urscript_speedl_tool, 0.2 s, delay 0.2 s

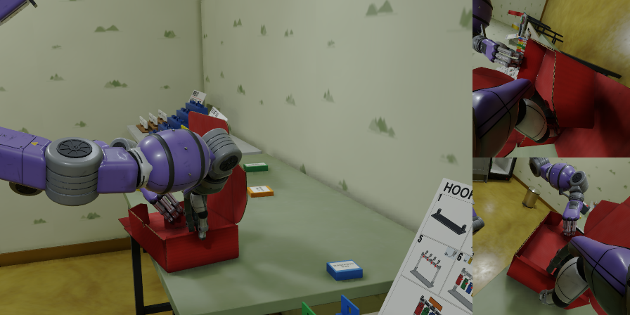R -96 414 1176, 1 100 1, -43 -1 90, 32, tips 15 23 125, 21 70 126, 4 70 125, -13 70 122. L -188 469 1441, 51 84 19, -35 0 94, 0, tips 15 -36 124, 21 -49 125, 4 -51 123, -12 -50 121. Base. Camera 1305, -1 21 98, 100 3 0

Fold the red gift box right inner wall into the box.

speedl(in_tool([0.007, -0.003, 0.013, 0.00, 0.00, 0.00]), a=5) # right
rq_move(171) # right
set_thumb([0.000, 0.000, 0.000]) # right
set_index([0.000, 0.000, 0.000]) # right
set_middle([0.000, 0.000, 0.000]) # right
set_ring([0.000, 0.000, 0.000]) # right
speedl(in_tool([0.000, 0.000, 0.000, 0.00, 0.00, 0.00]), a=5) # left
rq_move(255) # left
set_thumb([0.000, 0.000, 0.000]) # left
set_index([0.000, 0.000, 0.000]) # left
set_middle([0.000, 0.000, 0.000]) # left
set_ring([0.000, 0.000, 0.000]) # left
set_base([0.000, 0.000, 0.00])
